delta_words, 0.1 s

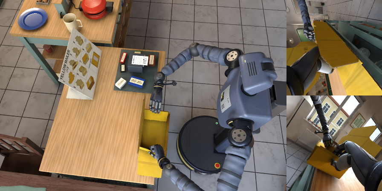R 59 1367 538, -11 74 -67, -10 -67 -73, 13, tips 16 38 121, 21 66 125, 4 67 124, -13 68 121, -27 69 109. L 7 1422 287, -72 67 18, -25 0 -97, 0, tips 16 -40 123, 17 -52 123, 7 -45 63, -10 -43 56, -22 -42 51. Base. Camera 2304, -2 90 43, 100 3 0

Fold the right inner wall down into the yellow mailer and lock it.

R left 2 up 5 away 5 tipnear 7 tipleft 1 close 13t502518493i499484495m500492498r501495499l500496500 L left 1 down 4 tipaway 0t509474487i504525486m500500500r500500500l500500500 B500500500
